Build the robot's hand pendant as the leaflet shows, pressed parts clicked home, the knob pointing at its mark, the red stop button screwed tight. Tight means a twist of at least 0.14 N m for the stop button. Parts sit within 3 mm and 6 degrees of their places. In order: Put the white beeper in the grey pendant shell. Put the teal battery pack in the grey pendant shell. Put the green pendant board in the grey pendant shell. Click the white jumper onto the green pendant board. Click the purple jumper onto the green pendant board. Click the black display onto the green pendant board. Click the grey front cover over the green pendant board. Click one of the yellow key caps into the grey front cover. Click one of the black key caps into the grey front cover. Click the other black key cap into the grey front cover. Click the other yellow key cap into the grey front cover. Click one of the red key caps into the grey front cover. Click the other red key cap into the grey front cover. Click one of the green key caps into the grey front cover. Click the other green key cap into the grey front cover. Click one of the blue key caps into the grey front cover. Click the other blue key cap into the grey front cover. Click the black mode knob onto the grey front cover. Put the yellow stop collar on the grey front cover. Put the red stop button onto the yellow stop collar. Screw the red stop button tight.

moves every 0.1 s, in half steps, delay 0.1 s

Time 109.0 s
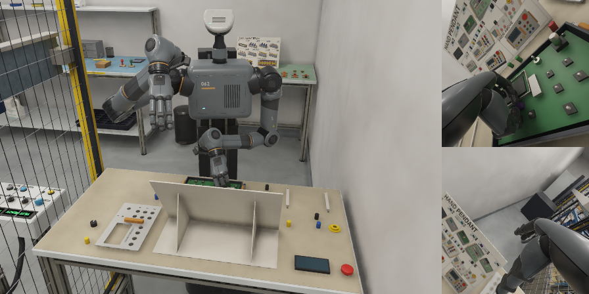C527 R456603502500600500508500400096t517487622i529606623m506607625r482607621e400618564 L500710562526596496493506600000t517467608i524447608m506455564r486457556e556684640

L499500502t500501500i500499500
Lt500502500
Lt500503500i500498500
Lt500503500i500497500
Lt500503500i500496500
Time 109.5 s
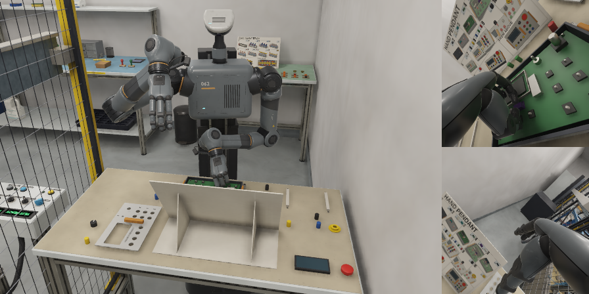C527 R456603502500600500508500400096t517487622i529606623m506607625r482607621e400618564 L499710562526596496493506600001t517468608i525445609m506455564r486457556e556684640

Lt500501500i500496500
hold
Li500497500
Lt500501500i500493501m500500502r500501502
L501498498i501492501m500501505r500501505
L501496498i501492502m500500506r500501505
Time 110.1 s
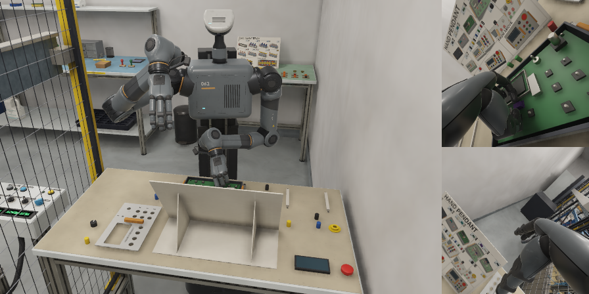C527 R456603502500600500508500400096t517487622i529606623m506607625r482607621e400618564 L499710562526596496493506600005t517470607i525441607m506455564r486457557e556684640

L500492500m500500506r500501505
L498488499i500501500m500500505r500501505
L498486499i500503500m500501504r500501504
L498486499r500501503
L498490499m500500502
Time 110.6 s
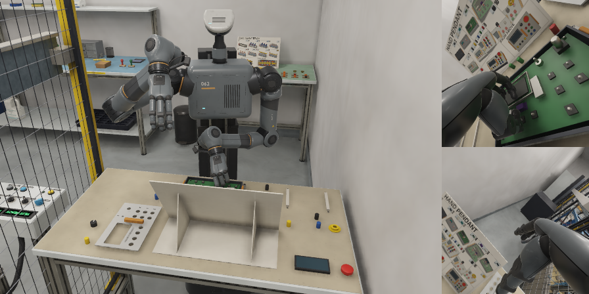C527 R456603502500600500508500400096t517487622i529606623m506607625r482607621e400618564 L499707562526596496493506600009t517471607i526435609m506456573r487459565e555684640

Lt500499500
hold
hold
L500500500499502502500i500501500
L500500500500506504500t501497499i500504498m500500498r500500499
L501502503503514508500t501500500i500501500m500500499r500500501
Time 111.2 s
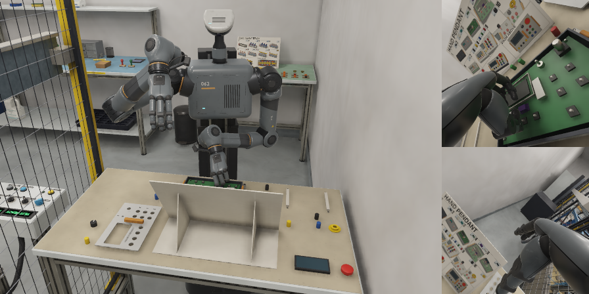C527 R456603502500600500508500400096t517487622i529606623m506607625r482607621e400618564 L499706562526597495493507600007t517470608i525437609m506456575r487460566e555684639

L501502503504520511500t501496498i500505498m500500499r500500499
L502502501506522511500t500500501i500501501m500500501r500500501
L502502501505522513500t500499500i500502500
L501502503505522513500t500493497i499507497m500500498r500500498
L501502503505524513500t500497500i500502500m500500501r500500501e539492502
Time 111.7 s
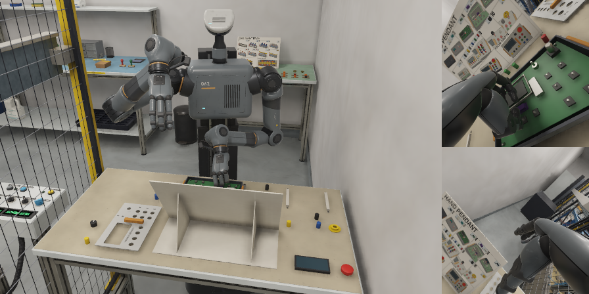C527 R456603502500600500508500400096t517487622i529606623m506607625r482607621e400618564 L499707562516599496510503599003t518468607i525441608m506456575r487460567e562683642

L502500501505524513500t500497500i500502500m500501500r500500499
L502500501505524513500t501494498i500505498m500500497r500499498
L501500503505520513500t500499501i500500501m500500501r500500501
L502500501504518511500t500499500i500502500m500499500r500500501
L500502500503514508500t499502502i500498502m500500502r500500502
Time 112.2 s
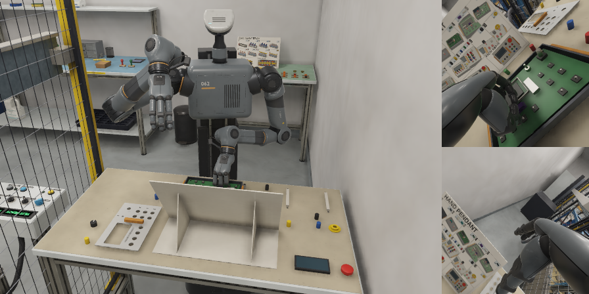C527 R456603502500600500508500400096t517487622i529606623m506607625r482607621e400618564 L498707563503600498531501595000t518461605i525447607m506456573r487459565e571681642

L501502498502508505500m500500501
L500506500
L500510500
L500512500
L500510500
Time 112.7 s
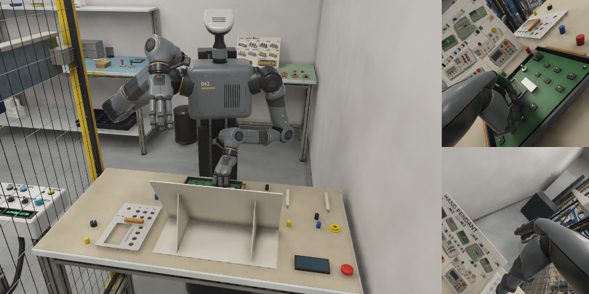C527 R456603502500600500508500400096t517487622i529606623m506607625r482607621e400618564 L498708563499600500538500593000t517463607i525445608m506456575r487459567e574680642

L500508500
L500510500
L500510500i500499501
L500512500
L500514500t500499500i500501500
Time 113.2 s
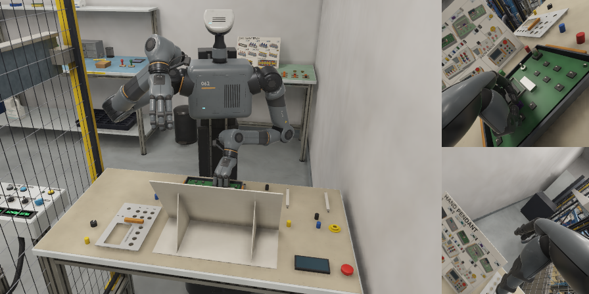C527 R456603502500600500508500400096t517487622i529606623m506607625r482607621e400618564 L498710562499600500537501593000t517463607i525446608m506456575r487459567e574680643

L502516501t501497499i500502499m500500498r500500498
L501516503t501494498i500505498m500500497r500500497
L501516503t501492497i499507497m500500497
Lt501492498m500500497r500500497
Lm500500497r500500497
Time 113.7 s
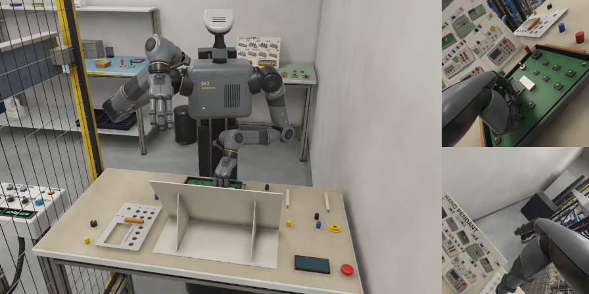C527 R456603503500600500508500400096t517487622i529606623m506607625r482607621e400618564 L498710563498600499537501593000t517461605i524450605m506456572r487459564e575680643

Lt501495500i500502500m500500497r500500497
Lt501496500m500500497r500500497
Li500501500m500500497
Lt501497501i500500501m500500497r500499497
Lt501498501m500500497
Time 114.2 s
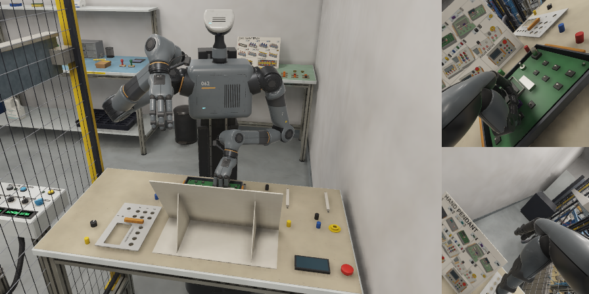C527 R456603503500600500508500400096t517487622i529606623m506607625r482607621e400618564 L498710563498600499537501593000t517461605i524450606m506456567r487459560e575680643

L500510500i500499501r500499498
L500504500t501499501m500499498r500499499
L499494497i500498502m500500502r500500501
L500484496t500504502i500495502m500500506r500501505
L500474496500492500500t500507502i501492502m500499508r500500507
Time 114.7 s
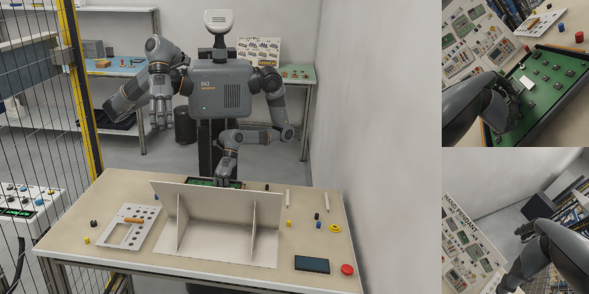C527 R456603502500600500508500400096t517487622i529606623m506607625r482607621e400618564 L498710563499600500538500593000t518460606i524448607m506456564r487458557e574680643

L502470496500486500500t500504501i501495501m500500506r500501506
L503472497500486500500t500507501i501493501m500500505r500501505
L503476497500488500500t500503500i500498500m500501503
L501482498500490500500t500506500i501495500
L499490497
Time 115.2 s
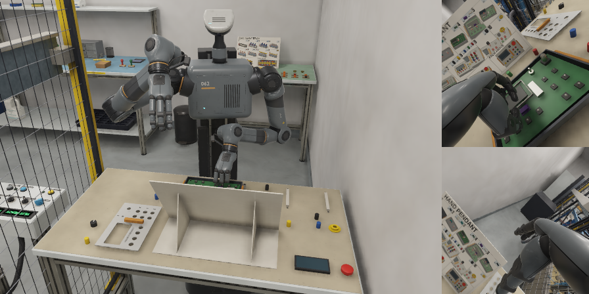C527 R456603502500600500508500400096t517487622i529606623m506607625r482607621e400618564 L498703562498600500528501596004t518468607i525439609m506456574r487460566e570681643

hold
hold
hold
L512500499
L524498495
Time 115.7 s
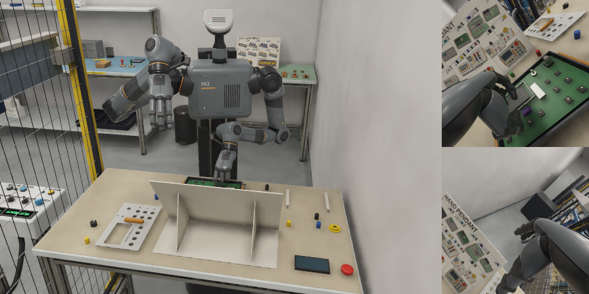C527 R456603502500600500508500400096t517487622i529606623m506607625r482607621e400618564 L499702561499600500526500597010t517472607i526436609m506456575r487460567e569682642

L542498488
L558496482
L567496481e545486507
L571496483
L571496483
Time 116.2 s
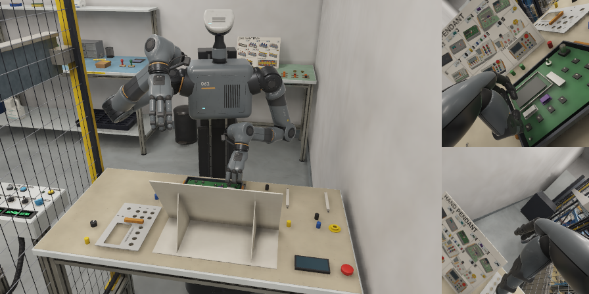C527 R456603502500600500508500400096t517487622i529606623m506607625r482607621e400618564 L513701558499600500526500596010t517472607i526435609m506456575r487460567e577679644

L567496481
L561496481
L554496482
L540498489
L524500495
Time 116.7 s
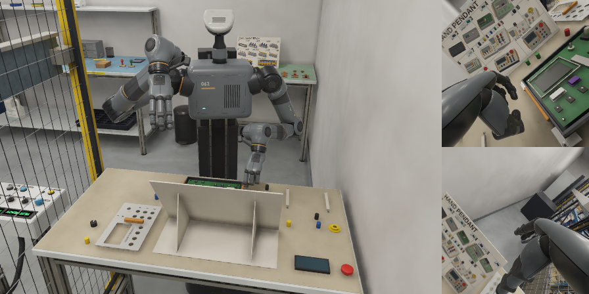C527 R456603502500600500508500400096t517487622i529606623m506607625r482607621e400618564 L529700553498600500526500596010t517472607i526435609m506456575r487460567e586675647

L510500498
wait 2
L500500500
hold
Lt500503504i500496506m500500504
Lt499513513i501483515m500497521
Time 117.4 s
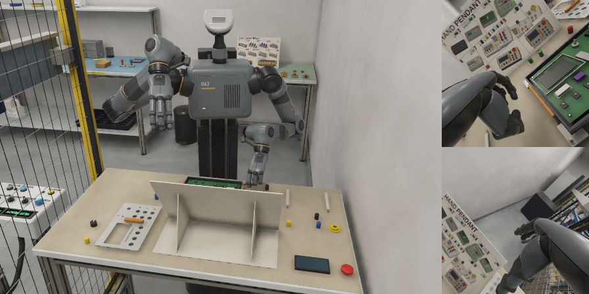C527 R456603502500600500508500400096t517487622i529606623m506607625r482607621e400618564 L531700552499600500526500597010t517472607i526435609m506456575r487460567e588674648

Lt499527516i503468515m500476541
Lt500532510i503469507m500445542
Lt501527501i502478499m500447526
Lm500463507
Lm500483500
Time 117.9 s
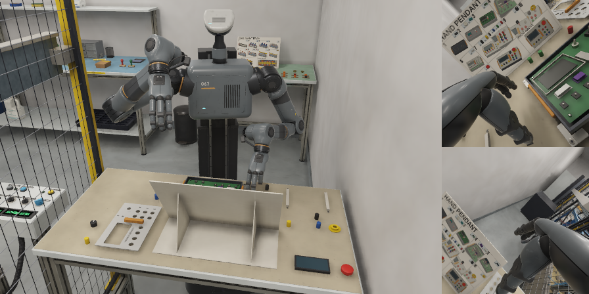C527 R456603502500600500508500400096t517487622i529606623m506607625r482607621e400618564 L531700552499600500526500597092t517509623i529396624m506404625r487460567e588674648

hold
hold
L510500493t500498501i500502501m500502500
L521498483500498500500
L537496466t500499501i500501501m500501500
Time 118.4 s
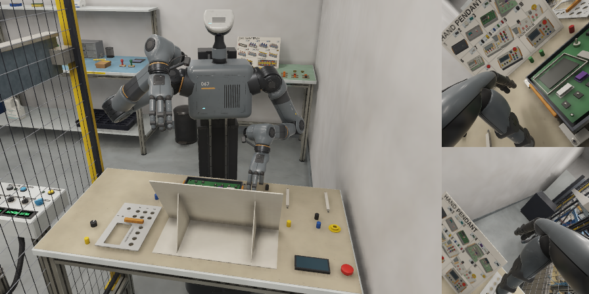C527 R456603502500600500508500400096t517487622i529606623m506607625r482607621e400618564 L533700551499600500526500597096t517512622i529395624m506394625r487460567e588674648

L550494450500498500500t499498501i500502501m500502500
L559494441
L561496440500498500500t500497501i500502501
L565494441t500495501i500503501m500503500
L566494444498498499500t500497501i500503500m500502500
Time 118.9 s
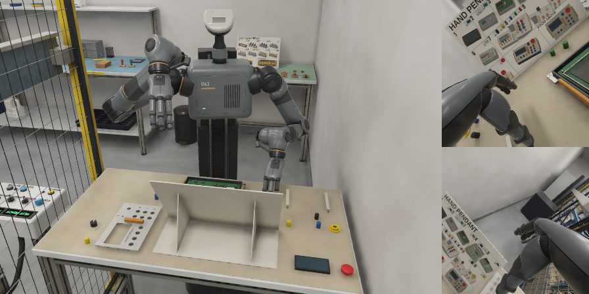C527 R456603502500600500508500400096t517487622i529606623m506607625r482607621e400618564 L547698537499600500524500597095t517509623i529398625m506397625r487460567e593672640

L566494444498496499500t500496501i500499500m500501500
L564494443t500491501i500502500m500503500r500500498
L563494440500498500500t500499500i500500499r500500501
L562496438t500494501m500504500r500500499
L557498435498496499500t500503499i501494498m500502500r500500501
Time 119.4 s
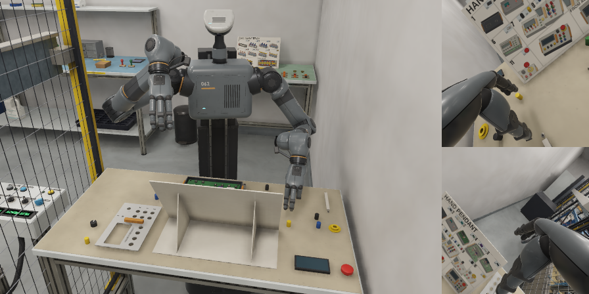C527 R456603502500600500508500400096t517487622i529606623m506607625r482607621e400618564 L565697522499600500522500597082t517502625i528406627m506401625r487460566e598668630

L549500432t500501499i500496498m500503500
L536502428t500502499i500497498
L523504423500498500500t500499499i500497498m500503500
L512504418500496500500i500496498
L504504417t500498500i500499498m500502500
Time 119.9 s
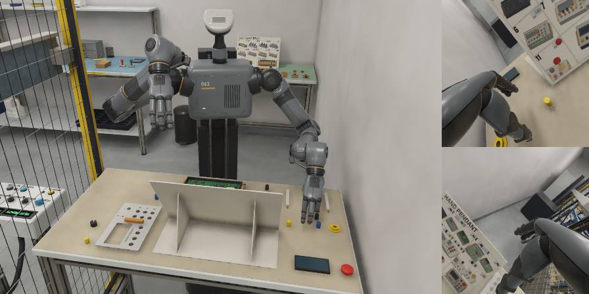C527 R456603502500600500508500400096t517487622i529606623m506607625r482607621e400618564 L576698502498600501520500598079t517501624i528406627m506405625r487460567e598665614

L498504416498498499500t500495501i501496499m500502500
L496504415498498499500t500486501i500499500m500507500r500500498
L492508418498496499500t500499500i500498499m500502500r500501500
L490512419i500504499r500500501
L485518419t500503499i500498499m500499500r500500501
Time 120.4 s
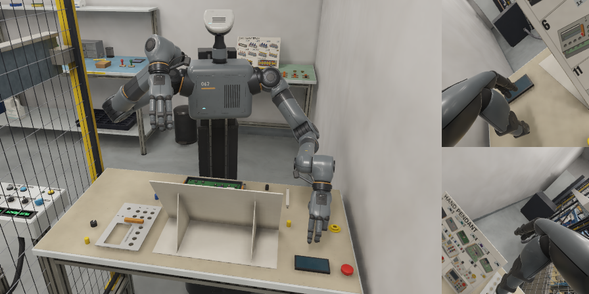C527 R456603502500600500508500400096t517487622i529606623m506607625r482607621e400618564 L575699479498600501517500598070t517494624i528404626m506410625r487460566e591660594

L482520422t500493500i500498500m500504500r500499498
L483524429t500501500i500502499m500499500r500499500
L484528441i500502499r500500501
L490522458i500502499
L495512476i500503500
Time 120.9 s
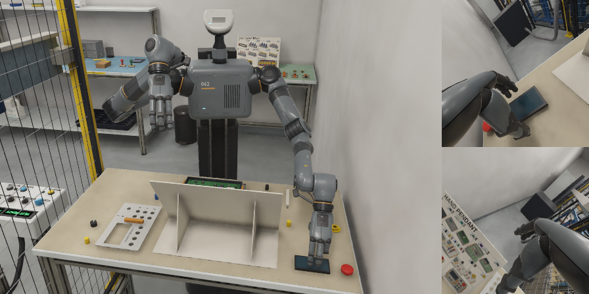C527 R456603502500600500508500400096t517487622i529606623m506607625r482607621e400618564 L572706460498600501517500598072t517496624i528406625m506409625r487460567e577649574

L498504490
Li500502500
hold
hold
L500502500
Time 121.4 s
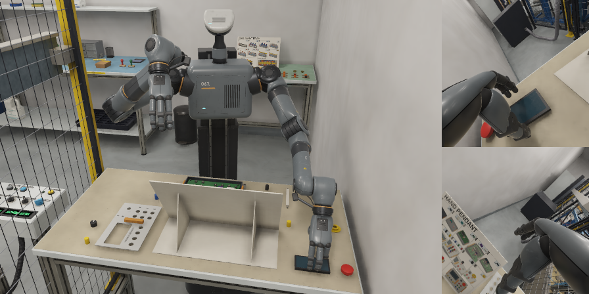C527 R456603502500600500508500400096t517487622i529606623m506607625r482607621e400618564 L571706458499600500517500598072t517497624i528409625m506408625r487460567e573646571

L501506498t500501500
L501510498t500500499m500501500
L501512498t500499500i500501500
L500514500t500496500i500503500m500502500r500500499
L500514500t500499500i500501500m500500499
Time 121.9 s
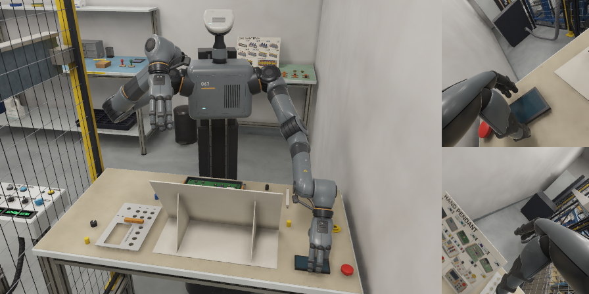C527 R456603502500600500508500400096t517487622i529606623m506607625r482607621e400618564 L571709458499600500517500598071t517497624i528409625m506409625r487460567e571645570

L501514498m500501500
L502510496
L501508498t500501500
L498506499
hold
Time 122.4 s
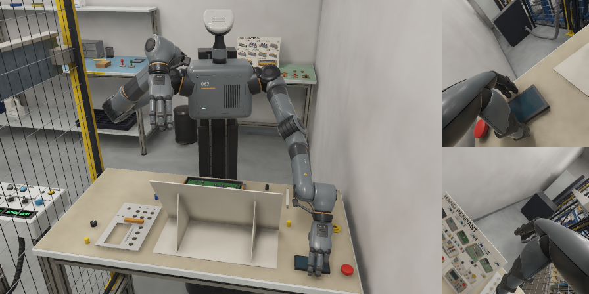C527 R456603502500600500508500400096t517487622i529606623m506607625r482607621e400618564 L572712457499600500517500598069t517496624i527410625m506410625r487460566e569643568

hold
Lt500497500i500503500m500503500
Lt500495500i499505500m500505500
Lt500495500i499505500m500505500
Lt500495500i500505500m500505500
Lt500495500i500505500m500505500
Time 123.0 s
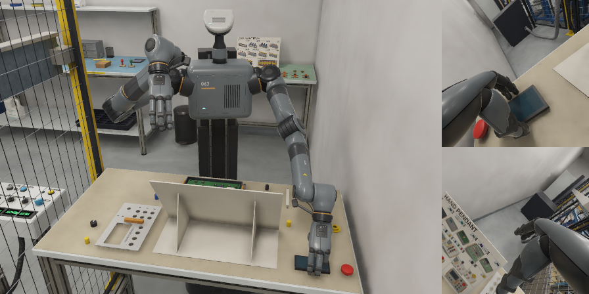C527 R456603502500600500508500400096t517487622i529606623m506607625r482607621e400618564 L571712457499600500517500598060t517492624i527415625m506415625r487460566e568643568

Li500505500m500505500
Lt500501500i500501500m500502500
Lt500494500i500503500m500503499
Lt501486499i500506500m500505499r500500497
Lt501480498i499508499m500508498
Lr500500497
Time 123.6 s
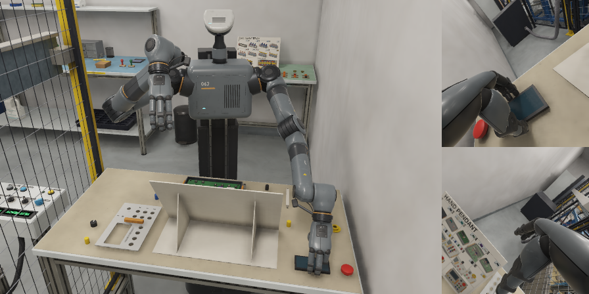C527 R456603502500600500508500400096t517487622i529606623m506607625r482607621e400618564 L571712457499600500517500598053t517489624i527419625m506419624r487460565e568643568

Lt501480498i499510499m500510498r500500497
Lr500500497
Lr500500497
Lr500500497
hold
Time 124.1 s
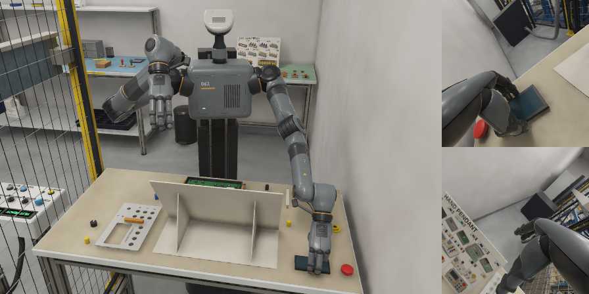C527 R456603502500600500508500400096t517487622i529606623m506607625r482607621e400618564 L571712457499600500517500598052t517488624i527419625m506419624r487460560e568643568

hold
Lt502480497r500499498
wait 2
L500500500r500498499
L500496500
L500492500
L500490500
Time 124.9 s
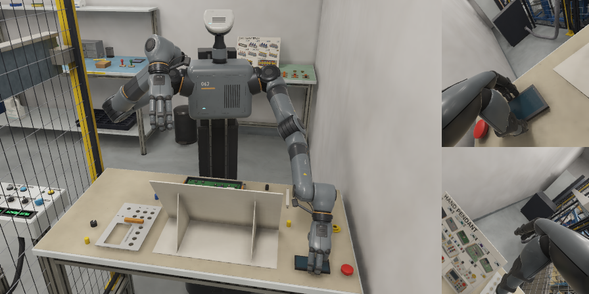C527 R456603502500600500508500400096t517487622i529606623m506607625r482607621e400618564 L571712457499600500517500598052t517488624i527419625m506419624r486457556e569643568

L502488501
L502488501
L502490501
L500490500
hold
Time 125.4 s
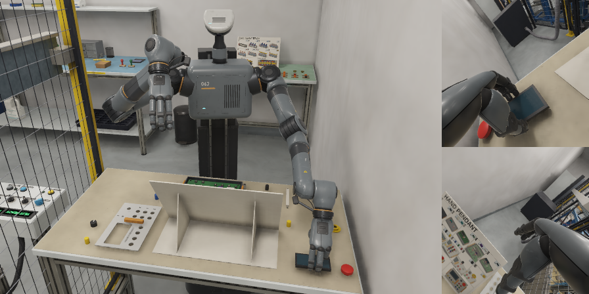C527 R456603502500600500508500400096t517487622i529606623m506607625r482607621e400618564 L572709457499600500517500598052t517488624i527419625m506419624r486457556e570644569

L500496500
hold
hold
hold
L503492508
L508484517
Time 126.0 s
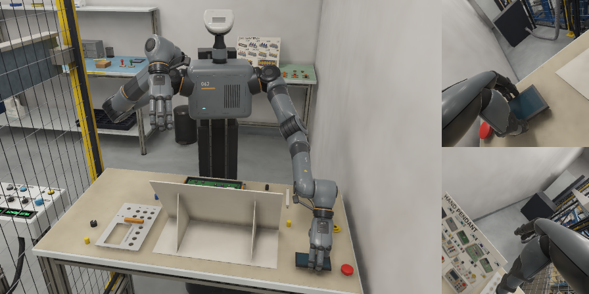C527 R456603502500600500508500400096t517487622i529606623m506607625r482607621e400618564 L572708457499600500517500598052t517488624i527419625m506419624r486457556e571644569

L517476531
L522468545
L520468559
L514470567
L505478572
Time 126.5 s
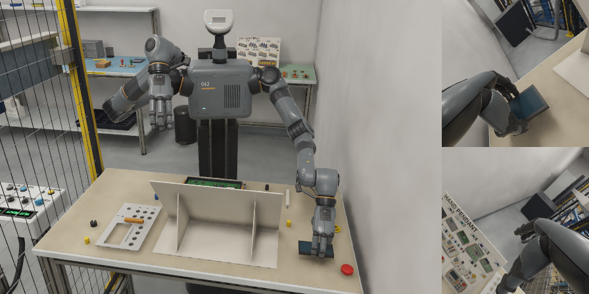C527 R456603502500600500508500400096t517487622i529606623m506607625r482607621e400618564 L575702467499600499517501599052t517488624i527419625m506419624r486457556e583653581

L500486574t501486498i499510499m500509499
L494490574t500491498i499508499m500508499
L491490575t498506503i500501501m500500502r500503511e532520562
L491494575t498506503i500501501m500501502
L492498573t499504503i500502501m500501502
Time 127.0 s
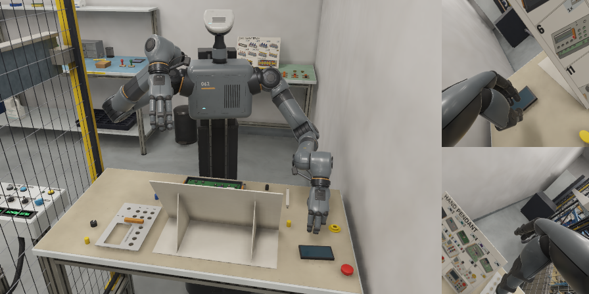C527 R456603502500600500508500400096t517487622i529606623m506607625r482607621e400618564 L575697486499600499517501599016t518466621i525434624m506433623r487458559e593662599

L490498572t500498500i500504500m500504500
L487498571t500495500i500504500m500505500
L476498566t500495500i500505500m500505500
L465498559t500496500m500504500
L455500552t500496500i500505500m500505500
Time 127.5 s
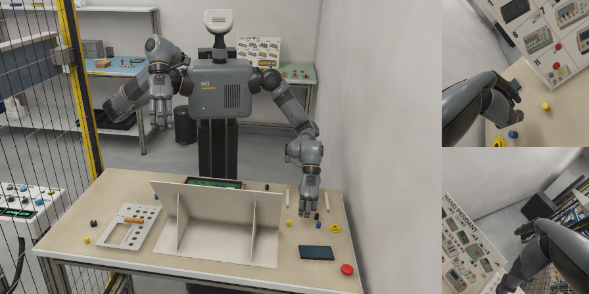C527 R456603502500600500508500400096t517487622i529606623m506607625r482607621e400618564 L571696505499600499517501599013t517467624i525438625m506438624r487460567e597666616

L449502547t500496500i500505500m500505500
R500500500 L441502544t500496500i500505500m500505500
L435502544t500496500i500505500m500505500
L433502543t500495500i500505500m500505500
L435502544t500495498i500503499m500502499r500500499
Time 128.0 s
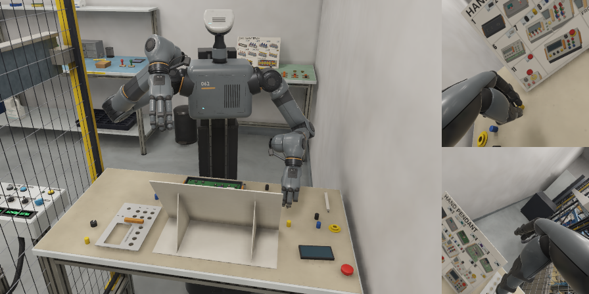C527 R456603502500600500508500400096t517487622i529606623m506607625r482607621e400618564 L557696518499600499517501599000t517461624i524445625m506445625r487460567e594670624

L434502541t501488496i499507498m500505498r500500497
L435502539t502482493i499510496m500508496
L435502539t502482493r500500497
L434500541i499510496r500500497
L434500541t503484494r500500497
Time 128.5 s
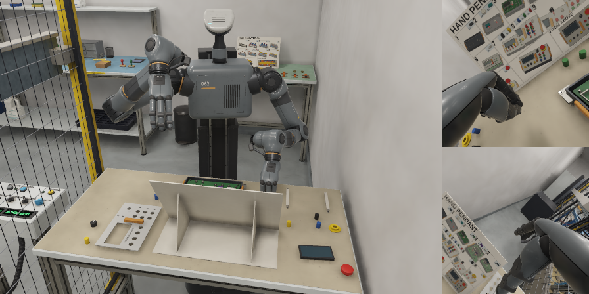C527 R456603502500600500508500400096t517487622i529606623m506607625r482607621e400618564 L539697529499600500517501599000t516456623i524448625m506450623r487460564e588674628

L433502543r500500497
L435502539r500500497
L434502536
L433500534t503485494r500499498
L435502535
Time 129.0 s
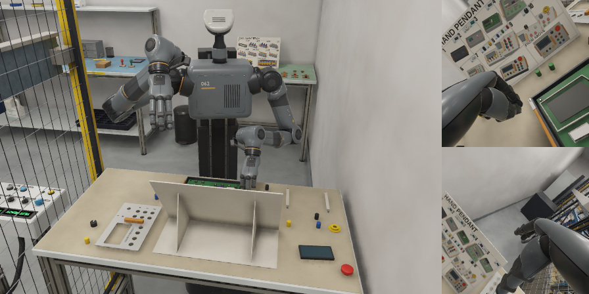C527 R456603502500600500508500400096t517487622i529606623m506607625r482607621e400618564 L520697540499600499517501599000t516456623i524447625m506450623r487460559e580678629

L436508535r500499499
L440514533r500499499
L450524524r500499499e480506500
L462530516r500499499
L474524508
